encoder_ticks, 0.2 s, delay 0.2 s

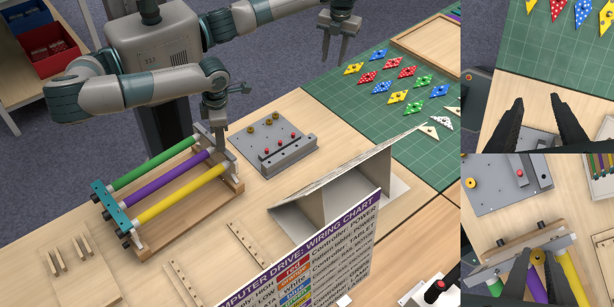R joints 120 17 -100 106 -63 82 17, 503 0 1026, 0 0 -100, 92 -39 0, 24. L joints 120 83 -88 117 109 -116 -21, 397 499 1059, 0 0 -100, 87 50 0, 45. Torso joints 601. Base. Camera 1224 -318 1902, -58 28 -76, 49 87 -6
3409,2240,908,3249,1334,2981,2246,24,3416,2989,1047,3381,3293,724,1808,45,601,0,0,2048

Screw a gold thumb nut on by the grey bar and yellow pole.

3432,2235,876,3246,1352,2955,2446,19,3417,2988,1047,3379,3293,724,1808,45,600,0,0,2048
